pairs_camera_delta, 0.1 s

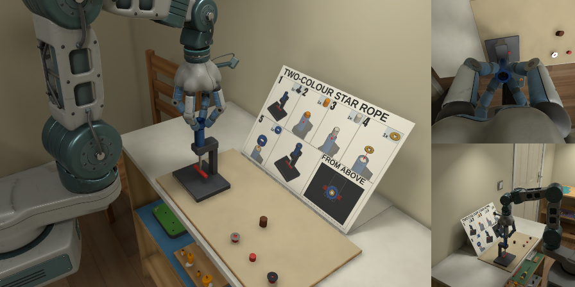R -42 -61 895, 0 83 56, -32 53 -79, 29, tips 0 -24 157, 24 0 157, 0 24 157, -24 0 157. Camera 1440, 0 -83 -55

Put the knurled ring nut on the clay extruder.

position x=+0 y=+2 z=+1 rotation rx=+0.0 ry=-0.8 rz=-0.6 grip=-13 thumb thumb_x=+0 thumb_y=-1 thumb_z=+0 index index_x=+1 index_y=+0 index_z=+0 middle middle_x=+0 middle_y=+1 middle_z=+0 ring ring_x=-1 ring_y=+0 ring_z=+0
